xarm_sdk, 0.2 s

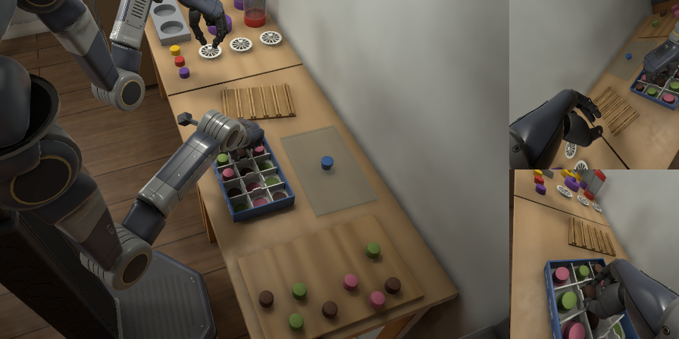R 412 91 37, 2 3 -100, 66 75 3, 12, tips 16 28 124, 15 67 125, 6 44 71, -9 40 63, -21 39 58. L 399 326 211, 0 0 -100, -94 33 0, 13, tips 15 -33 124, 24 -61 126, 6 -61 126, -10 -40 66, -22 -39 59. Base. Camera 249 -578 852, 18 59 -79, 96 -29 0
right.set_servo_cartesian([411.8, 91.3, 36.8, 178.1, -0.1, 138.6])
right.set_gripper_position(110)
right.move_thumb(15.7, 28.0, 123.9)
right.move_index(15.2, 67.2, 125.4)
right.move_middle(6.2, 43.7, 70.8)
right.move_ring(-9.5, 40.1, 63.3)
right.move_little(-21.5, 39.1, 57.6)
left.set_servo_cartesian([399.2, 325.5, 211.2, 179.9, -0.2, -109.5])
left.set_gripper_position(116)
left.move_thumb(15.2, -32.9, 124.1)
left.move_index(24.1, -60.9, 125.6)
left.move_middle(6.5, -61.1, 125.6)
left.move_ring(-9.7, -40.4, 66.0)
left.move_little(-21.7, -39.2, 59.2)
base.move(0.0, 0.0, 0.0)

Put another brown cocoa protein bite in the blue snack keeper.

right.set_servo_cartesian([412.1, 90.3, 36.1, 178.0, -0.1, 138.6])
right.set_gripper_position(104)
right.move_thumb(14.7, 28.0, 123.9)
right.move_index(15.2, 66.2, 125.4)
right.move_middle(6.1, 43.6, 70.7)
right.move_ring(-9.5, 40.2, 64.0)
right.move_little(-21.3, 39.1, 57.5)
left.set_servo_cartesian([399.1, 325.5, 211.2, 179.9, -0.1, -109.5])
left.set_gripper_position(117)
left.move_thumb(15.3, -33.3, 124.1)
left.move_index(24.1, -60.2, 125.6)
left.move_middle(6.5, -60.8, 125.1)
left.move_ring(-9.7, -40.4, 65.6)
left.move_little(-21.5, -39.3, 58.8)
base.move(0.1, 0.0, 0.0)
